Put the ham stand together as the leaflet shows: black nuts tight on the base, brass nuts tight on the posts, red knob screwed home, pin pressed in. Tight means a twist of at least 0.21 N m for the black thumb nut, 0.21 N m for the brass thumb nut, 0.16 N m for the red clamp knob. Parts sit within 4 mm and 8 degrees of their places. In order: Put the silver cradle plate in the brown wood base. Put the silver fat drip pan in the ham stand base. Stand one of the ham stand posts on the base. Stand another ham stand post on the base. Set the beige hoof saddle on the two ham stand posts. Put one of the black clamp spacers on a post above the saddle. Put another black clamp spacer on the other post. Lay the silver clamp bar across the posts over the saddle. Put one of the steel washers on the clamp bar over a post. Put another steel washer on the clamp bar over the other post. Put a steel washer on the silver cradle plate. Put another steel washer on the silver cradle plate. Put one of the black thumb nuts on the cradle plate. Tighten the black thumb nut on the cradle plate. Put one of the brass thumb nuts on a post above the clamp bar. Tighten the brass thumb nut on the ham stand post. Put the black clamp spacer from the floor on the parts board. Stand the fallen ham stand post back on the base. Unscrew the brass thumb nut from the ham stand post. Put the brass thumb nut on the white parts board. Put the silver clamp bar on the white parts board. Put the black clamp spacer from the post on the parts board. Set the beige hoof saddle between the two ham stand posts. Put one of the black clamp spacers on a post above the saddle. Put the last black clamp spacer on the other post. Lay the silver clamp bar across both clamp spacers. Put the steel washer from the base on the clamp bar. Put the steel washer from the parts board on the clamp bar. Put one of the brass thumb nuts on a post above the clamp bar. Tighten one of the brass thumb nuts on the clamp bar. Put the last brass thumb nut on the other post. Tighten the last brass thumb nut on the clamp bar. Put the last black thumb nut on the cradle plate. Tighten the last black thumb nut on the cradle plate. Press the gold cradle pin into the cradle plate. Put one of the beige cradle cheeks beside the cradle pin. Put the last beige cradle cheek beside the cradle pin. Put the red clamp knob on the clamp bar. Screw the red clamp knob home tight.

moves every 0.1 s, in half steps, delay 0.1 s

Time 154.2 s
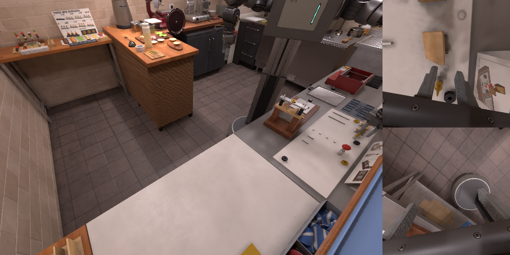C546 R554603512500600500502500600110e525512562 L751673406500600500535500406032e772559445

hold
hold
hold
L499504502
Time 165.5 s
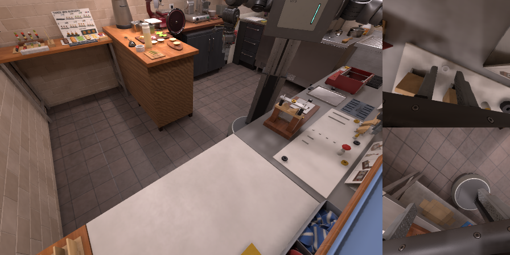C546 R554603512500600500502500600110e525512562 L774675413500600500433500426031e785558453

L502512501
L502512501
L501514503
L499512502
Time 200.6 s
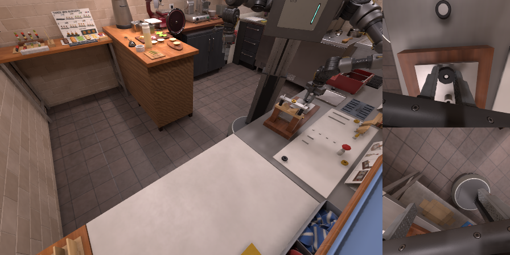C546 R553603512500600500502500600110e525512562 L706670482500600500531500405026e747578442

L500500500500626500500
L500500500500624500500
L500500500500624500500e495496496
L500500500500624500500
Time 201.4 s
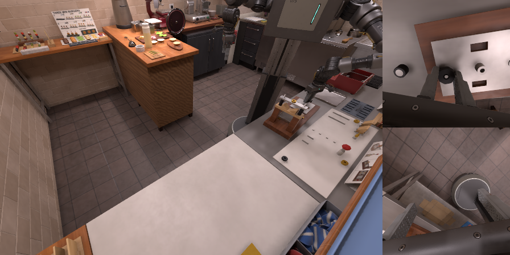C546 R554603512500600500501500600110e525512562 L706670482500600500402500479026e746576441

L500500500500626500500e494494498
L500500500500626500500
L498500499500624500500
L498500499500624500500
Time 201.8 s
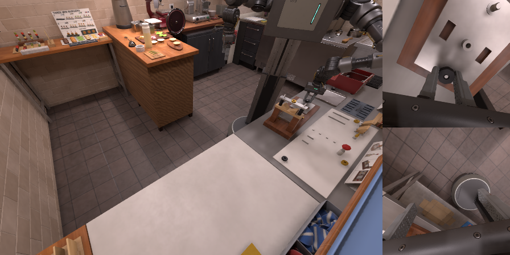C546 R554603512500600500502500600110e525512562 L706670482500600500419500559026e745575441

L498500499500624500500e491494496
L498500499498624499500
L498500499499624502500
L498500499499626502500e493492497
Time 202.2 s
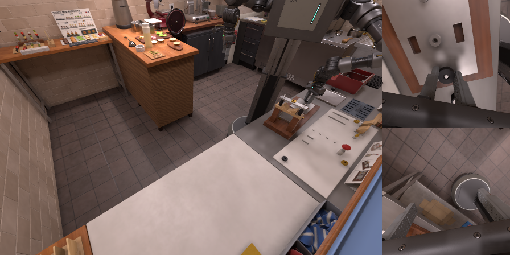C546 R554603512500600500502500600110e525512562 L706670482500600500490500599026e744574440

L498500499499626502500
L498500499500626500500
L497500501500622500500
L497500501500622500500
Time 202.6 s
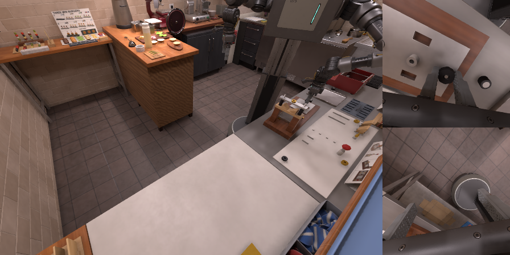C546 R554603512500600500502500600110e525512562 L706670482500600500567500574026e743573439

L499500502499626502500e496496500
L499500502499600502500
L499500502500556500500
hold
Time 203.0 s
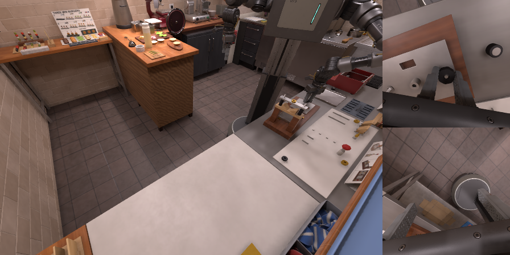C546 R553603512500600500502500600110e525512562 L706670482500600500600500510026e742572439

hold
hold
L499500502500498500514
L499500502500498500510
hold
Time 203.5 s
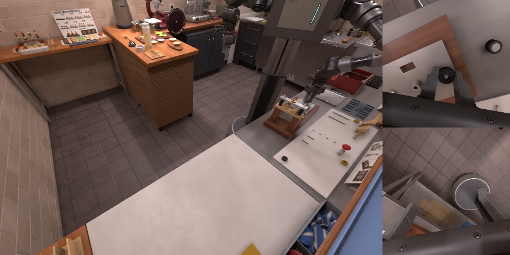C546 R554603512500600500502500600110e525512562 L706670482500600500600500506026e741572439

hold
L500500500500492500500
L501500498500454500500
L501500498500410500500
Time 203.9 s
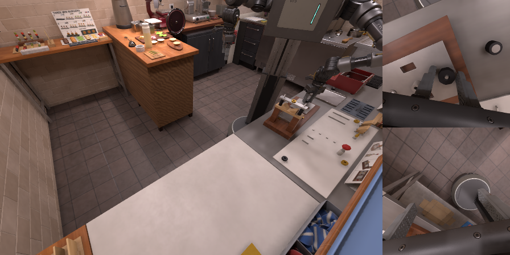C546 R553603512500600500502500600110e525512562 L705670482500600500600500508036e741572439

L502500501500382500500e506504502
L502500501500376500500
L500500500500376500500
L500500500500374500500
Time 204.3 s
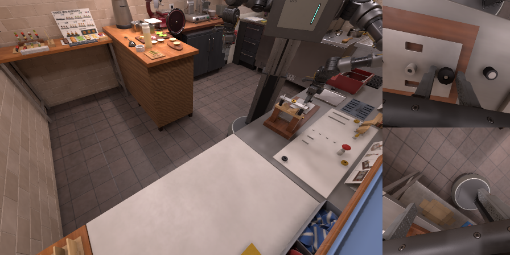C546 R554603512500600500502500600110e525512562 L706670482500600500572500569036e743573439

L500500500500376500500e501504503
L500500500500374500500
L500500500500376500500
L500500500500374500500
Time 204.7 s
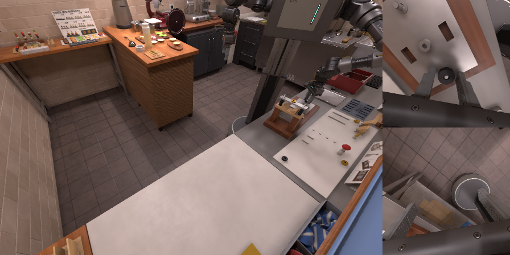C546 R554603512500600500502500600110e525512562 L706670482500600500497500600036e744574440

L500500500500374500500e501502503
L500500500500374500500
L500500500500374500500
L500500500500376500500
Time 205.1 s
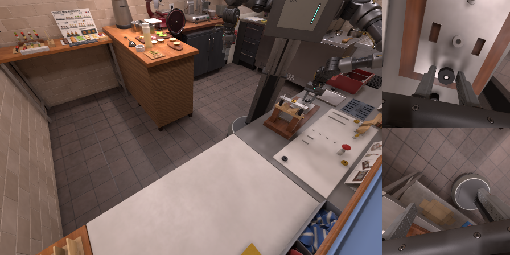C546 R554603512500600500502500600110e525512562 L706670482499600500423500564036e745575440

L500500500500376500500
L502500501500376500500e497502501
L500500500500374500500
L500500500500376500500
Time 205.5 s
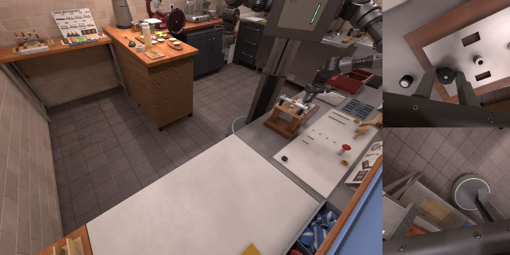C546 R554603512500600500502500600110e525512562 L706671482499600500401499485036e746577441

L499500502500376500500
L500500500500374500500
L500500500502374501500e504500502
L502500501502374501500
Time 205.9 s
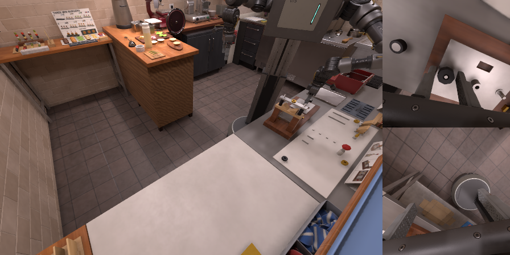C546 R553603512500600500502500600110e525512562 L705671482499600499444499417036e747578442

L502500501500374500500
L499500502500376500500
L498500499500376500500
L500500500502384501463e502498501
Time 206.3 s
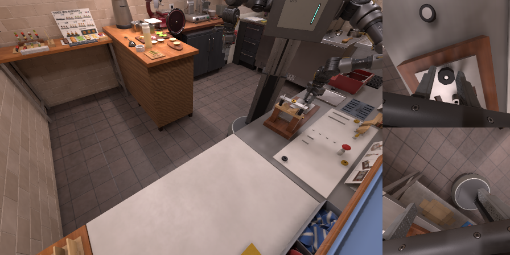C546 R554603512500600500502500600110e525512562 L706671482500600499525499403036e747578442

L500500500502422501500
L500498500500464500500
L500498500
L500498500500508500500
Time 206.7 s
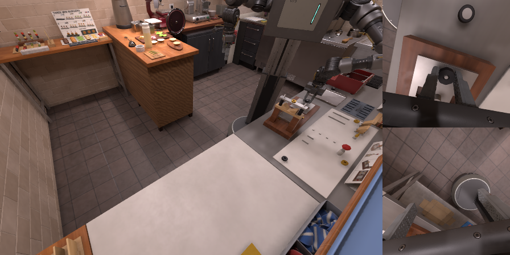C546 R554603512500600500502500600110e525512562 L706671482500600500573500431026e748578442

L500498500500546500500
L500498500500586500500
L500498500500612500500
L500498500500618500500
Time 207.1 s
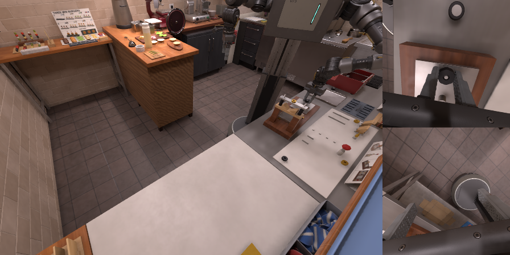C546 R554603512500600500502500600110e525512562 L706671482500600500551500414026e748578442

L500498500500618500500e493494497
L500498500500618500500
L500500500498618499500
L500500500498620499500e493496497
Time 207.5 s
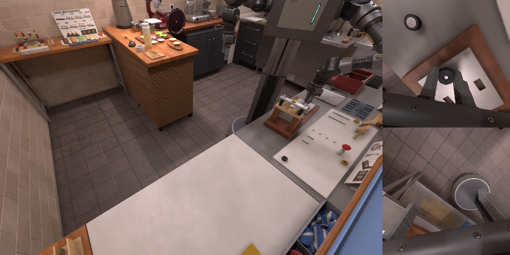C546 R554603512500600500502500600110e525512562 L706671482500600500475500403026e747578442

L500500500500620500500
L500500500500618500500
L500500500500620500500e493494495
L500500500500620500500
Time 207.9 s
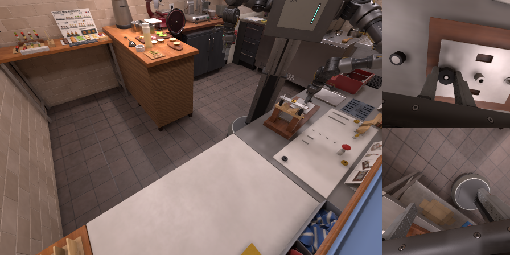C546 R554603512500600500502500600110e525512561 L706671482500600500413500450026e746577442

L500500500500620500500
L500500500500618500500
L500500500500608500500e493494497
L500500500500594500500
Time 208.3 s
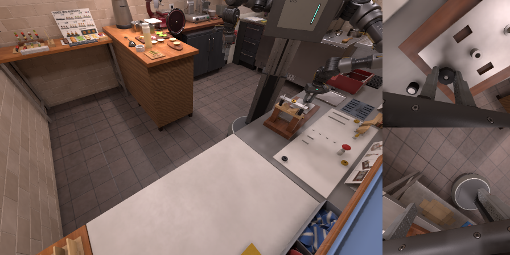C546 R554603512500600500502500600110e525512562 L706671482500600500404500528026e745576441

L500500500500580500500
L500500500499568502500
L500500500499556502500
L500500500500542500500
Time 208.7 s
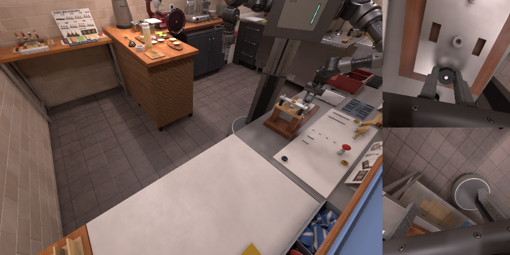C546 R553603512500600500502500600110e525512562 L706671482500600500434500575026e745575441

L500498500500526500500
hold
hold
hold
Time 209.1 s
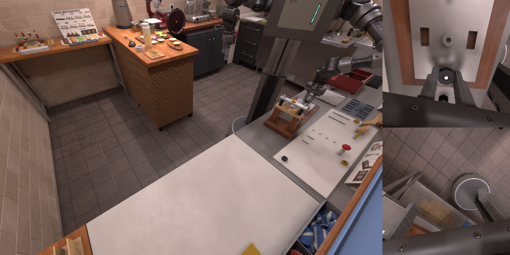C546 R553603512500600500502500600110e525512562 L706671482500600500449500586026e745576441

hold
L500498500500502500500
hold
hold
L500498500500502500516
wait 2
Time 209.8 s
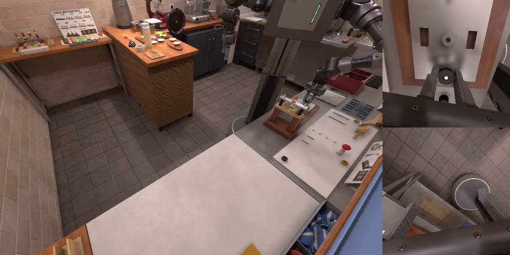C546 R554603512500600500502500600110e525512562 L706671482500600500450500586034e745576441

hold
L502488501
L502470501
L515456491500488500500e505458487
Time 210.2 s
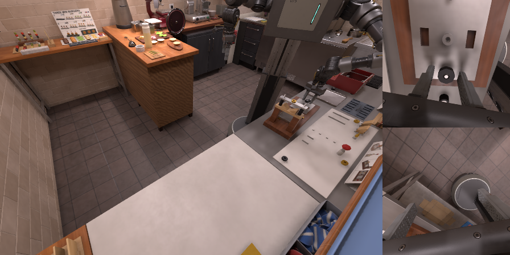C546 R554603512500600500502500600110e525512562 L706669482500600500450500587042e745575440

L537452474500470500505e547446491
L564462455500450500500
L586482444500438500500
L598500436500428500500
